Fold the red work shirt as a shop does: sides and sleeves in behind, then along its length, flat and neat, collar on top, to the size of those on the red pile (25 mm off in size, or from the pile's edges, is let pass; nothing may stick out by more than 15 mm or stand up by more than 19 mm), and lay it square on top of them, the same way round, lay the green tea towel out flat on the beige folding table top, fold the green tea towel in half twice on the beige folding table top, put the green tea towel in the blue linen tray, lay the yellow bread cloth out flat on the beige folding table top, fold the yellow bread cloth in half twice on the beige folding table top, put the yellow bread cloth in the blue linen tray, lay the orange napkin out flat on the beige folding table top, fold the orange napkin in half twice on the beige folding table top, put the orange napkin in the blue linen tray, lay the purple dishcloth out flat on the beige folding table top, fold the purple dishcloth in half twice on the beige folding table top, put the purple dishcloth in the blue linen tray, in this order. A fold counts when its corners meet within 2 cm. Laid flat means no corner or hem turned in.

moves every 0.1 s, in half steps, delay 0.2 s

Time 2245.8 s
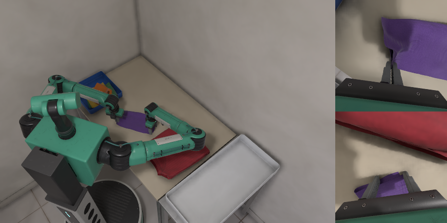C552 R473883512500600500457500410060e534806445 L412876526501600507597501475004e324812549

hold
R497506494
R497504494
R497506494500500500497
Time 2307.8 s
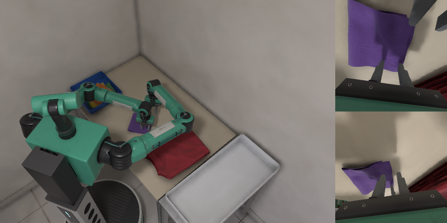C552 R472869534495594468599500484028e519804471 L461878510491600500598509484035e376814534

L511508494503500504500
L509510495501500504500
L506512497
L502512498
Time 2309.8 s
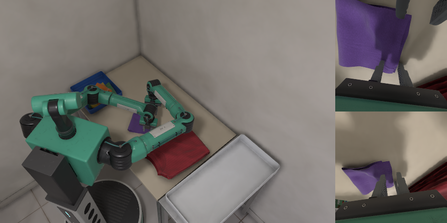C552 R472869534495594468599500484028e519804471 L463882509488599501598512484035e380815531

L494496501
L494494501500500500503
L494494499
L496494499
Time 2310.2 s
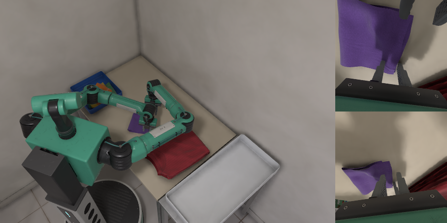C552 R472869534495594468599500484028e519804471 L462882510488599501598512484031e380815531

L496494499
L494494501
hold
L494496499
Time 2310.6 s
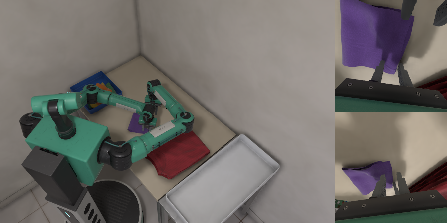C552 R472869534495594468599500484028e519804471 L462881510488599501598512484034e379815532

L496494499
L496494499
L496494499
L494494499
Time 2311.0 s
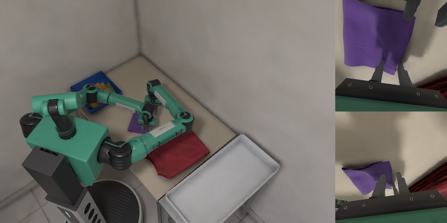C552 R472869534495594468599500484028e519804471 L461880510488599501598512485034e378814532

L494492501
hold
L496494499
L494494499
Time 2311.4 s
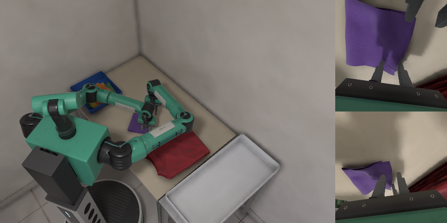C552 R472869534495594468599500484028e519804471 L461880510488599501598512484034e378814533

L494494501
L494494501
hold
L494496501
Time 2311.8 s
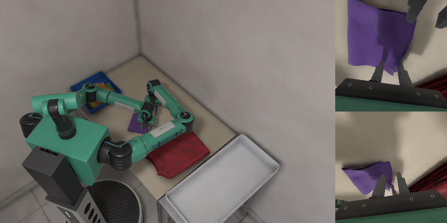C552 R472869534495594468599500484028e519804471 L460879510488599501598512484034e377814533

L494496501
hold
L496496499
hold
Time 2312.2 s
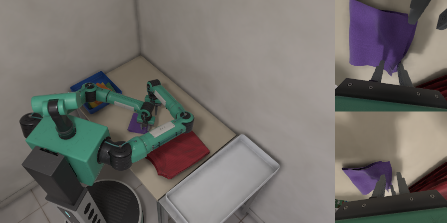C552 R472869534495594468599500484028e519804471 L459878510488599501598512484034e377813534

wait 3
L500498498
hold
L502498498
L502500500
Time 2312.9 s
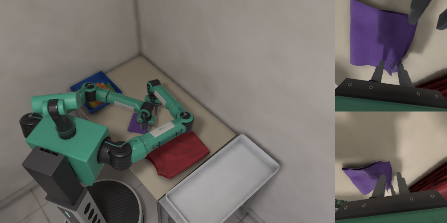C552 R472869534495594468599500484028e519804471 L459878510488599501598513484034e377813534

L502502500
L502502500
L500504498
L498504498
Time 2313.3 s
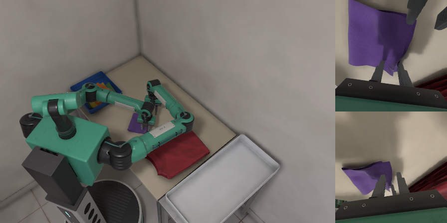C552 R472869534495594468599500484028e519804471 L460879510487599501598513484034e377813533

L498504500
L498504500
L498504498
L498504498
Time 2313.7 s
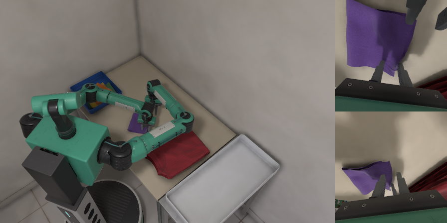C552 R472869534495594468599500484028e519804471 L460880511487599501598513484034e378814533

L496504499
L494502499500500498500
L492498501
L492498501500500498500
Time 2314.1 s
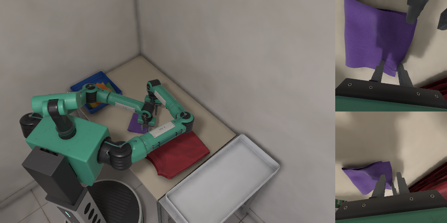C552 R472869534495594468599500484028e519804471 L460881510488599501598512484034e378815533

L490498501
L490498499500500498500
L492496499499500496500
L492496499499500496500
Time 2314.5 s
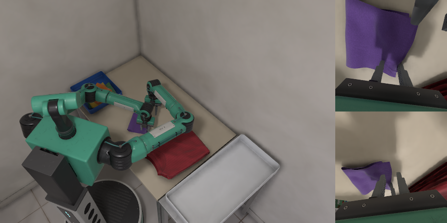C552 R472869534495594468599500484028e519804471 L459881511489599501598511484034e376815534

L492496501499500496500
L492496501499500496500
L492496499499500496503
L494496499499500496500
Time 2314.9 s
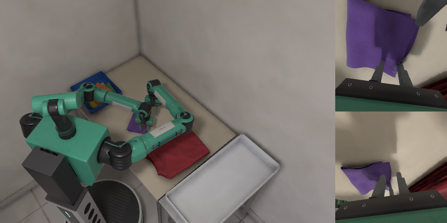C552 R472869534495594468599500484028e519804471 L458881511492600500598508484034e373815535

L494496499499500496495
hold
hold
hold
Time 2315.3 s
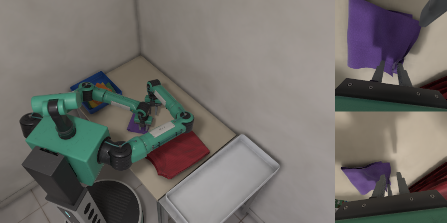C552 R472869534495594468599500484028e519804471 L457880511494600500599506484032e371815536

hold
L500496498
L504496497501500504504
L506496497503500506500
L510496497503502506500
L512494496501504506500
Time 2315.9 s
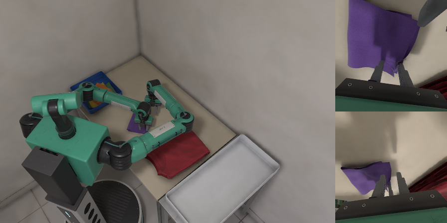C552 R472869534495594468599500484028e519804471 L457880511492600500598508484036e372815536

L510494497501508508500
L509494495503516510500
L509496493503520510500
L509496491503522508504
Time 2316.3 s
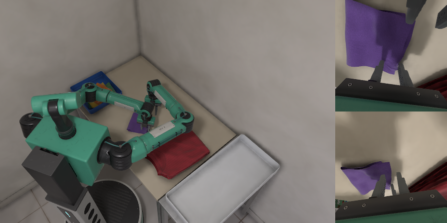C552 R472869534495594468599500484028e519804471 L460879510486599503597514478036e378813533

L507496489503524506500
L504496487503528506500
L500498488503528506500
L501498490503524506500
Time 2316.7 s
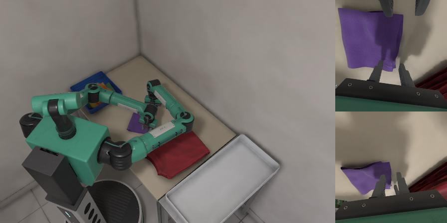C552 R472869534495594468599500484028e519804471 L462879508482598507590520462040e384811530

L501496492503516504500
L499496494500510502503
L497498496500506500500
hold
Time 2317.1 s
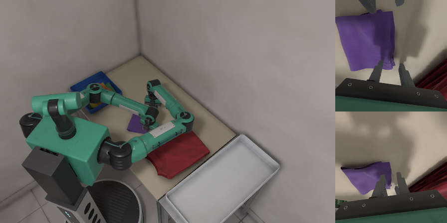C552 R473869534495594468599500484028e519804471 L463879507480597511584523450040e386809528

L498498498500500500495
hold
hold
hold
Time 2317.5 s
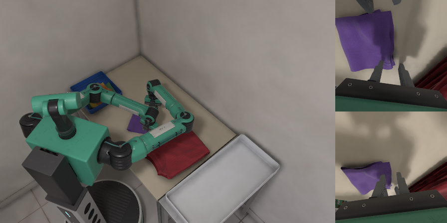C552 R472869534495594468599500484028e519804471 L463879507480597511583523450038e386809528

hold
L498500498497504496504
L498502498495508493514
L496506501492512489500e476516515
Re497494505 L494508503490514485506
L494508503490514483500
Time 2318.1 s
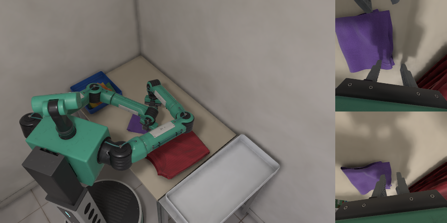C552 R473869534495594468599500484028e519804471 L463879506484598510582519446052e383811530

L494506503492510485500
L494508501493506491500
L496504503495504493500
L498502500
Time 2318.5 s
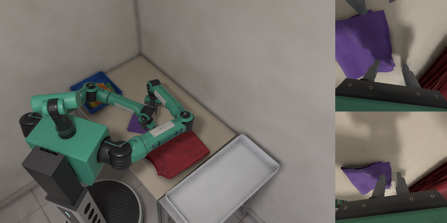C552 R472869534495594468599500484028e519803471 L462881507495600504578507438058e377813533

L498500498498500498505
L498498498500500500500
hold
L498498498500500500497
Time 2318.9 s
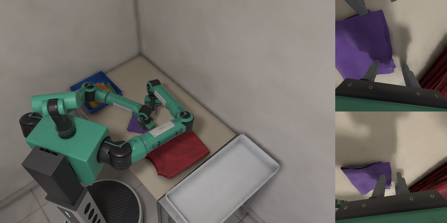C552 R472869534495594468599500484028e519803471 L462882507497600502578503437063e376813534

hold
hold
hold
hold
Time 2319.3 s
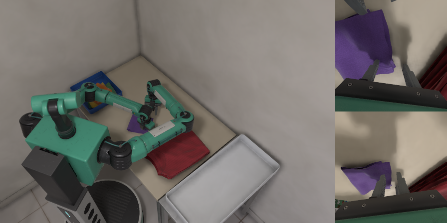C552 R472869534495594468599500484028e519803471 L462882507497600502578503437060e376813534

L498500500
L498502500
L496504499
hold
L498502498
hold
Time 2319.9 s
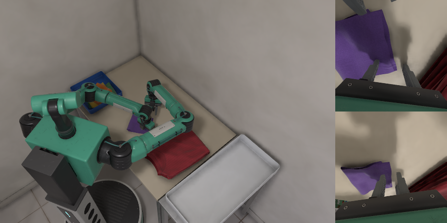C552 R472869534495594468599500484028e519803471 L462883508497600502578504437060e376814534

L498502498
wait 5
L498500498
hold
hold
hold
L498498498
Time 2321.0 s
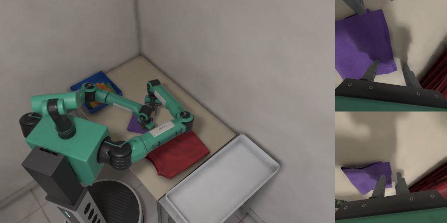C552 R472869534495594468599500484028e519803471 L462883507497600502578504437060e376814534

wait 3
L496498499500500500503
L496496501502502502500
L498494500502502502494
L498492498502500502500
L498492498502500502495
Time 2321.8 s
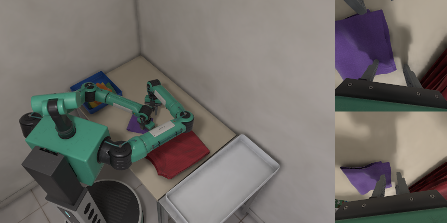C552 R472869534495594468599500484028e519803471 L462882508496600503577505437060e376813534

L495494497505500503500
L495494495505500505495
L495496493505500505500
L495498493505500505496
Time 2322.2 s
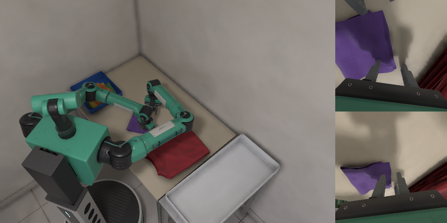C552 R472869534495594468599500484028e519803471 L461881507494600505577508437047e377812533

L495500495505500505500
L494500497
L494500499502500502500
L494500501
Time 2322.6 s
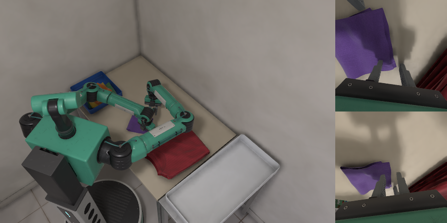C552 R472869534495594468599500484028e519803471 L461881506490599508577513437043e380811532

hold
L498498498500500500497
L498498498
hold
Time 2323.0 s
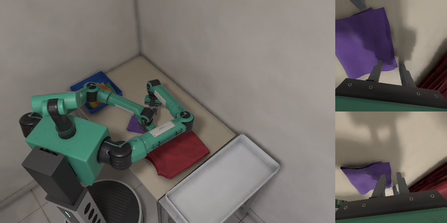C552 R472869534495594468599500484028e519803471 L460882506489599509577514437040e380811532

L496500501
hold
hold
hold
L498498498497500496504
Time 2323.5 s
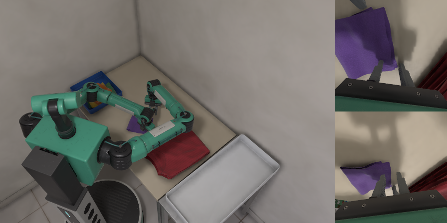C552 R472869534495594468599500484028e519803471 L460882507489599509577514437040e380811532

L496498499493500493508
L494500501493500491500
L494500501493500491500
L496500501495500493500
hold
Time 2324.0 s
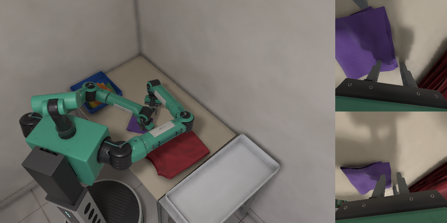C552 R472869534495594468599500484028e519803471 L460882507494600505577508437048e376813534

hold
hold
hold
L498500498
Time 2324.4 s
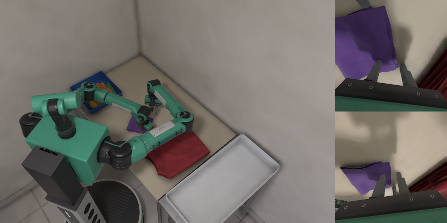C552 R473869534495594468599500484028e519803471 L460882507496600503577505437048e375813535

L498502498
L498504498
L498504500
hold
L498504498
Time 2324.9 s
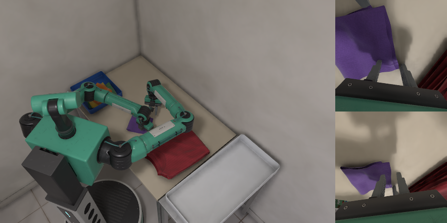C552 R472869534495594468599500484028e519803471 L460883507496600503577505437048e375813535

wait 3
L496504501500500500495
L494502501
L494502501
hold
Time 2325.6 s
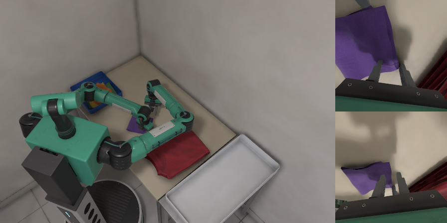C552 R472869534495594468599500484028e519803471 L460883507496600503577505437043e375813535

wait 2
L494504501497500496496
L494504503492502489500
L494504503490502487500
L494504501
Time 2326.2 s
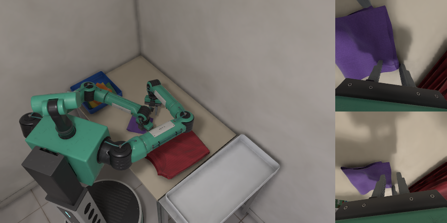C552 R473869534495594468599500484028e519803471 L459883507497600502577503436039e372814536

hold
hold
L498506498500498500508
L500504498500498502500
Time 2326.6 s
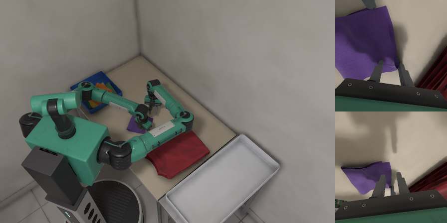C552 R472869534495594468599500484028e519803471 L459882507502600499577498436039e370814537

L501504496503498504508
L503502494
L505502493
L503502494
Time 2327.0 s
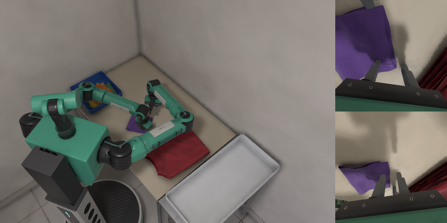C552 R472869534495594468599500484028e519803471 L460882507500600500578500437054e373814536

hold
hold
hold
hold
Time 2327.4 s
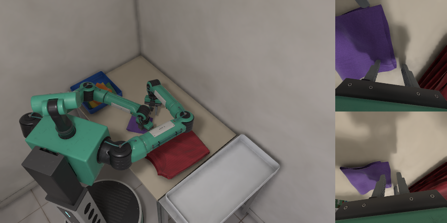C552 R472869534495594468599500484028e519803471 L460882506500600500578500437054e373814535

hold
L498500498
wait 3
L496498499
L496496499
L498494498
L498490498500498500503
L498490498500492500503
L500492502502484502492
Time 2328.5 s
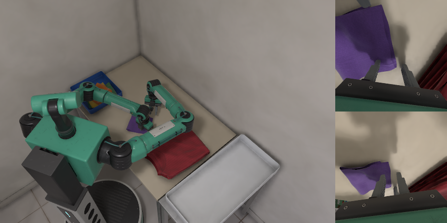C552 R473869534495594468599500484028e519803471 L460882506500600500578500437057e373814536

L501494504503476506500
L503496504503470506489
L503498506503466506500
L501498504503466506500
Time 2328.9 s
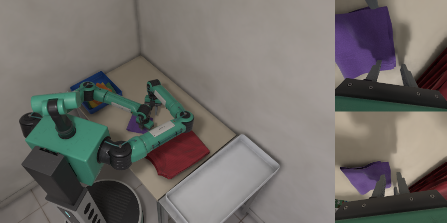C552 R472869534495594468599500484028e519803471 L461881507497600501585503448046e375813535

L498500502502466502500
L496504501502466500500
L496506501500468498500
L496504499500472498503
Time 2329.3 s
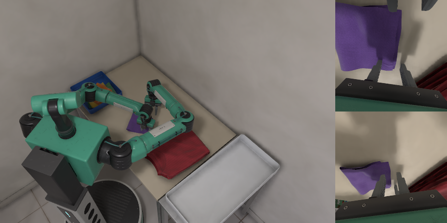C552 R473869534495594468599500484028e519803471 L461881508494600502594506468046e376813534

L498502498500482498500
L498500498500490498495
hold
L498498498500498500500
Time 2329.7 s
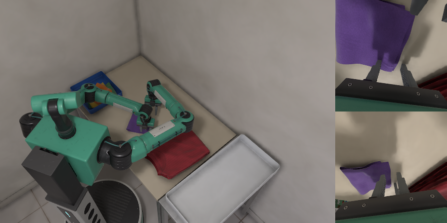C552 R472869534495594468599500484028e519803471 L461882508495600500599505487046e375815534

hold
hold
hold
hold
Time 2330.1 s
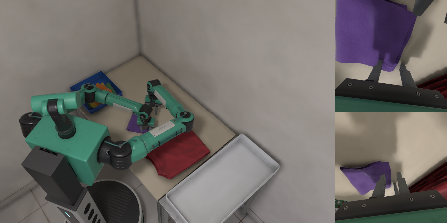C552 R472869534495594468599500484028e519803471 L461882508495600500599505489044e375815534

L498500498
L498502498
L498504498
L498504500
L496504501
hold
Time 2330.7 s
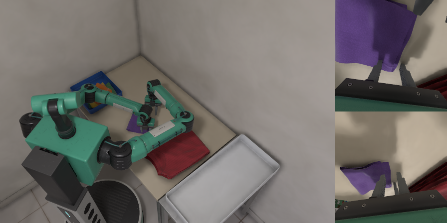C552 R472869534495594468599500484028e519803471 L461883508495600500599505489044e375816534

hold
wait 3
L496502501499500496495
L494502499501500492500
L492504499501500492496
